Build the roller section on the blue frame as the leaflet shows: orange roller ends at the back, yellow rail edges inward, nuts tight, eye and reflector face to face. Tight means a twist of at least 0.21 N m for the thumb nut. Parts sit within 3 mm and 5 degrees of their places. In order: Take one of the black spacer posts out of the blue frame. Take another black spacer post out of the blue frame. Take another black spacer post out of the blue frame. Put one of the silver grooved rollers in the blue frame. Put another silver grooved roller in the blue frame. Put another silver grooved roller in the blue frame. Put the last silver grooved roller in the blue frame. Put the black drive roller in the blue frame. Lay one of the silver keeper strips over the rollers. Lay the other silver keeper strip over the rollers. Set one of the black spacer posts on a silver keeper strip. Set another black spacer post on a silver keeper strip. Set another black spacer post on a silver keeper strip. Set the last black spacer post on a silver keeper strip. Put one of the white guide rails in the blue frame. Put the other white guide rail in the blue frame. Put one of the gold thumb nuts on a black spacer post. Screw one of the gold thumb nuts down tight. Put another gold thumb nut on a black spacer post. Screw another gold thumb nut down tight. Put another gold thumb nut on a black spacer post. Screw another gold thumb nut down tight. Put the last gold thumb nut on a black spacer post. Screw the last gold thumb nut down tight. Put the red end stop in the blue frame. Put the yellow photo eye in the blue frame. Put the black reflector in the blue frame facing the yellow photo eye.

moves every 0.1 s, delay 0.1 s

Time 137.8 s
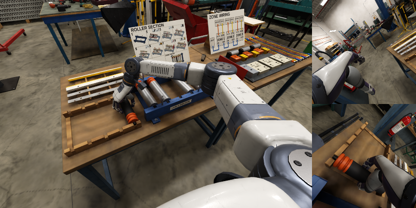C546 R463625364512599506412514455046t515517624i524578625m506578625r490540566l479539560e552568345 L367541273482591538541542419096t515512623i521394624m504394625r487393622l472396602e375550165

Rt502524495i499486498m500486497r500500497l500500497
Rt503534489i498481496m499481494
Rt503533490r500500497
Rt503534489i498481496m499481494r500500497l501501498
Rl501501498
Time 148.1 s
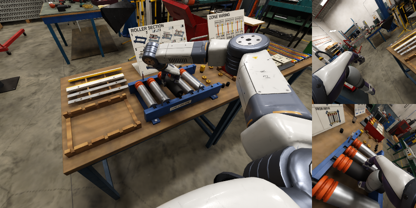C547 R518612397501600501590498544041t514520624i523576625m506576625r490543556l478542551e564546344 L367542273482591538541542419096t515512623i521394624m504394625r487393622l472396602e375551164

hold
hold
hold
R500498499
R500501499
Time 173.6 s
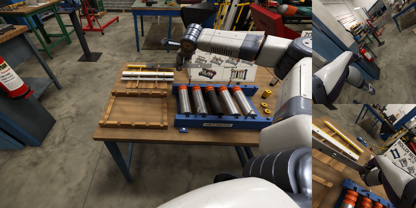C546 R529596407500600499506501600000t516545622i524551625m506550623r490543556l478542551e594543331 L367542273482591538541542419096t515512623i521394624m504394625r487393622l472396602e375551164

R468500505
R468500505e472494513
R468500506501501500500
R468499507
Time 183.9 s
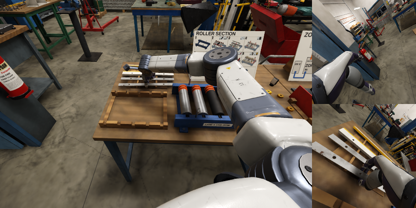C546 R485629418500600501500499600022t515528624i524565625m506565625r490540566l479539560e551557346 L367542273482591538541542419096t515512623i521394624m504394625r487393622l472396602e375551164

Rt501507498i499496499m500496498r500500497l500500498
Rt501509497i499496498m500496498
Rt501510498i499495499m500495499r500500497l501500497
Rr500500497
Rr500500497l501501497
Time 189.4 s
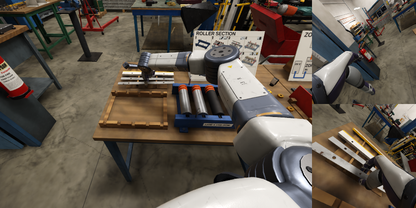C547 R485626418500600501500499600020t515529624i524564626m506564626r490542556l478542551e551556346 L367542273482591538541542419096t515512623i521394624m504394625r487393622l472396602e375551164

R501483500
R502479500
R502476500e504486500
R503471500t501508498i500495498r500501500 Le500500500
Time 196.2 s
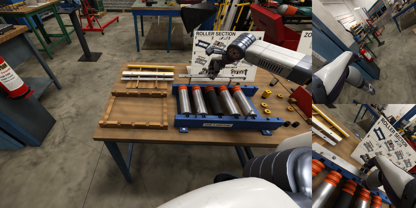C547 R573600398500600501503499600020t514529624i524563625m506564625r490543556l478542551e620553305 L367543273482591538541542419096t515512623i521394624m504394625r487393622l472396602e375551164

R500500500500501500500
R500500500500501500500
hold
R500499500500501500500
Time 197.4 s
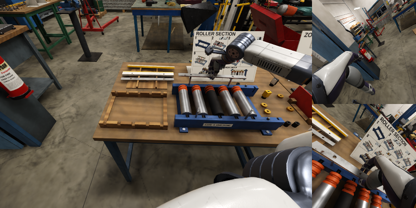C547 R573600399499600501505499600020t515529624i524564625m506564625r490543556l478542551e620553305 L367543273482591538541542419096t515512623i521394624m504394625r487393622l472396602e375551164

Rt500509498
hold
hold
R500500499
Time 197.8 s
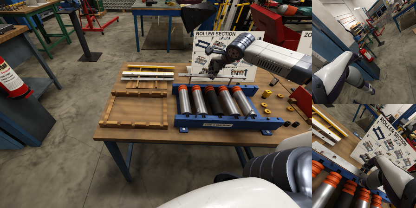C547 R573600399499600501505499600020t515529624i524564625m506564625r490543556l478542551e620553305 L367543273482591538541542419096t515512623i521394624m504394625r487393622l472396602e375551164

hold
hold
R500500500500499500500
R500501500
R501502499
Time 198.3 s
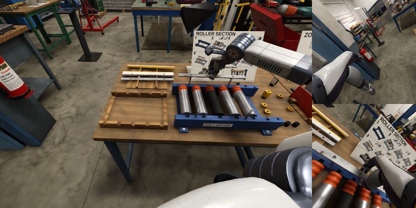C546 R573600398500600501505499600020t515529624i524564625m506564625r490543556l478542551e620553305 L367543273482591538541542419096t515512623i521394624m504394625r487393622l472396602e375551164

R501502499
R501502500
hold
R500501500
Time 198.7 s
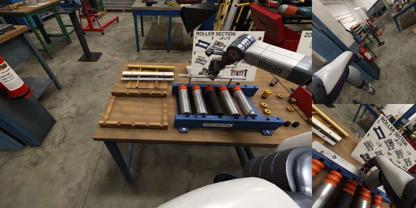C546 R573601398499600501504499600020t515529624i524564625m506564625r490543556l478542551e621553304 L367543273482591538541542419096t515512623i521394624m504394625r487393622l472396602e375551164

hold
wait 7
R499500500
R499501500
hold
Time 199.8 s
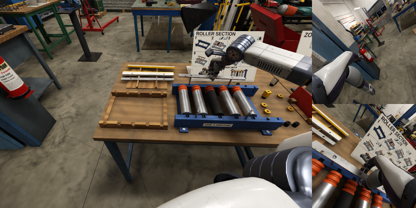C547 R573602398499600501504499600020t515529624i524564625m506564625r490543556l478542551e620553305 L367543273482591538541542419096t515512623i521394624m504394625r487393622l472396602e375551164

R499502500
R499502500
R500503500500500499500
R500503500
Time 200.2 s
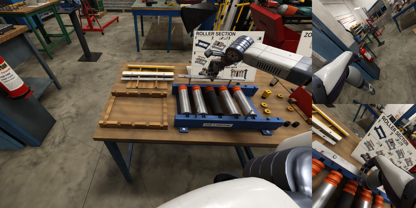C547 R573603398500600501504499600020t515529624i524564625m506564625r490543556l478542551e620553305 L367543273482591538541542419096t515512623i521394624m504394625r487393622l472396602e375551164

R500503500
R500503500
R500503499
R500503499
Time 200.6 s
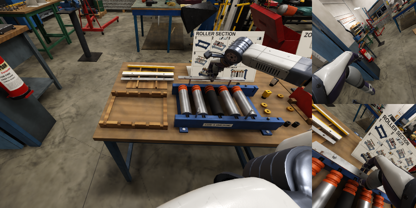C547 R573604398500600501504499600020t515529624i524564625m506564625r490543556l478542551e620553305 L367543273482591538541542419096t515512623i521394624m504394625r487393622l472396602e375551164

hold
hold
R500500500
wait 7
R500501500
R501503500
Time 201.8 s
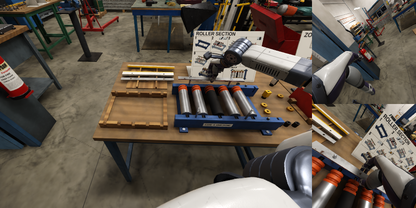C547 R573605398500600501504499600020t515529624i524564625m506564625r490543556l478542551e620553305 L367543273482591538541542419096t515512623i521394624m504394625r487393622l472396602e375551164

R501505500
R500505499
R500506499
R500507499
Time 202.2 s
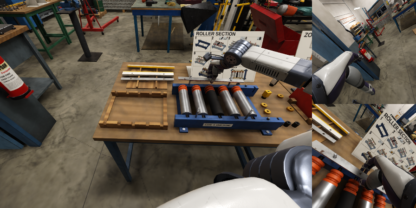C547 R573606398500600501504499600020t515529624i524564625m506564625r490543556l478542551e620553305 L367543273482591538541542419096t515512623i521394624m504394625r487393622l472396602e375551164

R500507500
R500505500
R500503500
R500502500
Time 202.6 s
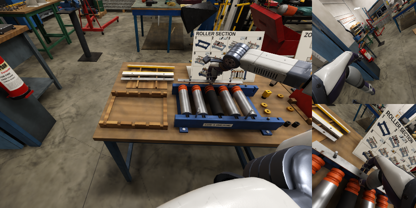C547 R573609398500600501504499600020t515529624i524564625m506564625r490543556l478542551e620553305 L367543273482591538541542419096t515512623i521394624m504394625r487393622l472396602e375551164

hold
hold
Rt499506498i499496499m500496498
Rt500502500i500499500m500499500
Rt500499500i500501500m500501500
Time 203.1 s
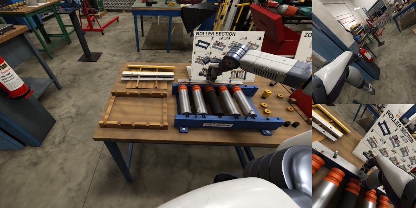C546 R573610398500600501504499600020t515529624i524564625m506564625r490543556l478542551e620553305 L367543273482591538541542419096t515512623i521394624m504394625r487393622l472396602e375551164

Rt500497500i500503500m500503500
Rt500495500i500505500m500505500
Rt500492500i500507500m500508500r500500503l500499504
Rt500492500i500505500m500505500r500499504l500499503
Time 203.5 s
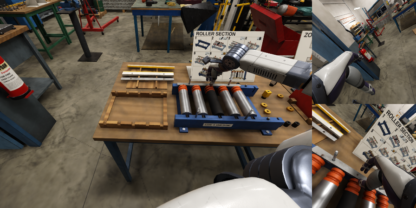C546 R573610398500600501504499600025t515526624i524567625m506567625r490543556l478542551e620553305 L367543273482591538541542419096t515512623i521394624m504394625r487393622l472396602e375551164

Rt501493500r500498507l501498506
Rr500499504l500500503
Rr500501503l500500503
Rr500500502l500500502
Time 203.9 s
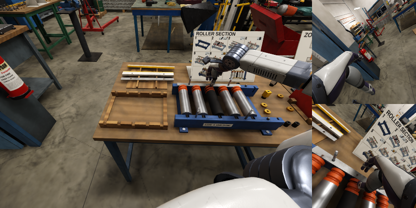C546 R573610398500600501504499600039t515518624i524572625m506572625r490541563l478540557e620553305 L367543273482591538541542419096t515512623i521394624m504394625r487393622l472396602e375551164

Rt500500501r500500502
Rt500501501
Rt500502501r500500501l501500501
R500499501r500499501
R500496501t499502500
R499490501i500501500m500501500r500499501l500499501
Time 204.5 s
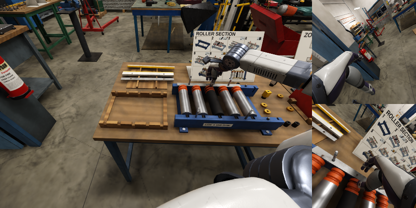C546 R573609398500600501504499600037t516520625i524572625m506572625r490541565l479540559e620553305 L367543273482591538541542419096t515512623i521394624m504394625r487393622l472396602e375551164

R498484500
R496479500i500501500
R494475500i500501500
R492474501t500499500i500501500m500501500
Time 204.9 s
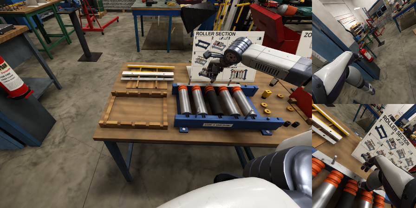C546 R572603399500600501504499600037t515520625i524573625m506573625r490540566l479539560e620553305 L367542273482591538541542419096t515512623i521394624m504394625r487393622l472396602e375551164

R491476502
R492481503
R493485502
R495491501
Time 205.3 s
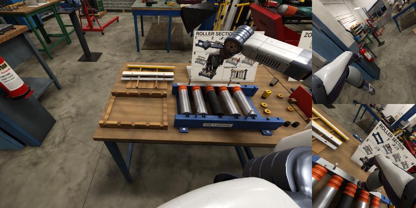C546 R569594399500600501504499600039t515520625i524574625m506574626r490540566l479539560e619552307 L367543273482591538541542419096t515512623i521394624m504394625r487393622l472396602e375551164

hold
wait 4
R500499500
hold
hold
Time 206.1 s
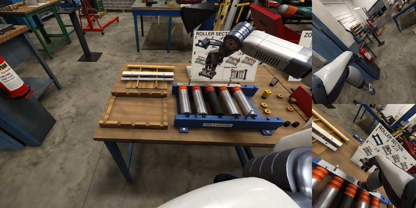C546 R568592399500600501504499600039t515520625i524574625m506574626r490540566l479539560e618551308 L367543273482591538541542419096t515512623i521394624m504394625r487393622l472396602e375551164

R493501502
R486502505
R478502508
R474502510
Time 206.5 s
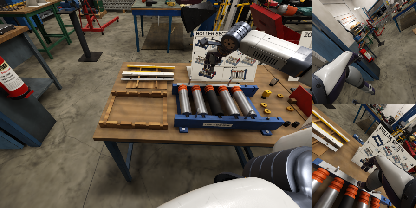C546 R565592400500600501504499600039t515520625i524574625m506574626r490540566l479539560e617551310 L367542273482591538541542419096t515512623i521394624m504394625r487393622l472396602e375551164

R468503511
R462503512
R455503514
R449503517t500501500
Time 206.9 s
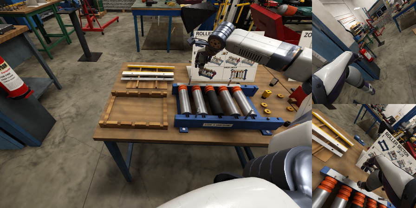C546 R553593404500600501504499600039t515520625i524574625m506574626r490540566l479539560e610549318 L367542273482591538541542419096t515512623i521394624m504394625r487393622l472396602e375551164

R446504517e461492532
R447504517500500500500m500499500
R448504517
R449506517
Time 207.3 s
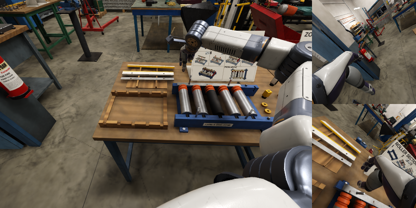C547 R533594411500600501504499600038t515520625i524574625m506574626r490540566l479539560e595546331 L367542273482591538541542419096t515512623i521394624m504394625r487393622l472396602e375551165

R450511518
R452515520500500500500i500499500
R453519522
R453522522e447507516
